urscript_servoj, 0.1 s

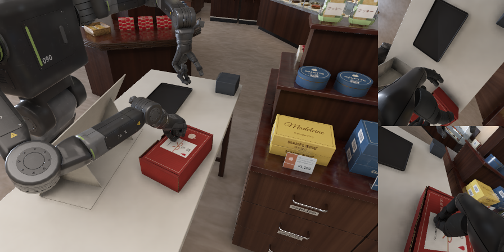R joints 53 23 -77 95 53 -51 10, 422 53 892, -2 7 -100, 50 87 5, 0, tips 15 44 124, 23 48 125, 6 47 123, -10 43 57, -21 41 52. L joints 100 62 -105 111 -87 77 26, 439 275 1037, 59 -30 -75, 71 -25 66, 70, tips 15 -5 125, 24 -90 126, 6 -89 125, -10 -40 66, -21 -39 59. Torso joints 390. Base. Camera 667 -560 1470, -22 75 -62, 96 29 1
servoj([0.9291, 0.4026, -1.3389, 1.6655, 0.9249, -0.8867, 0.1765]) # right
rq_move(255) # right
set_thumb([0.015, 0.044, 0.124]) # right
set_index([0.023, 0.048, 0.125]) # right
set_middle([0.006, 0.047, 0.123]) # right
set_ring([-0.010, 0.043, 0.057]) # right
set_little([-0.021, 0.041, 0.052]) # right
servoj([1.7392, 1.0853, -1.8376, 1.9441, -1.5153, 1.3369, 0.4540]) # left
rq_move(70) # left
set_thumb([0.015, -0.005, 0.125]) # left
set_index([0.024, -0.090, 0.126]) # left
set_middle([0.006, -0.089, 0.125]) # left
set_ring([-0.010, -0.040, 0.066]) # left
set_little([-0.021, -0.039, 0.059]) # left
set_torso([0.390])
set_base([0.000, 0.000, 0.0000])

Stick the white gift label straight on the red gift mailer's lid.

servoj([0.9356, 0.4549, -1.3253, 1.7279, 0.9420, -0.9070, 0.1806]) # right
set_thumb([0.017, 0.056, 0.119]) # right
set_index([0.022, 0.044, 0.123]) # right
set_middle([0.005, 0.044, 0.122]) # right
set_ring([-0.010, 0.042, 0.058]) # right
set_little([-0.021, 0.041, 0.053]) # right
servoj([1.7401, 1.0850, -1.8372, 1.9460, -1.5155, 1.3376, 0.4569]) # left
set_base([0.000, 0.000, 0.0001])
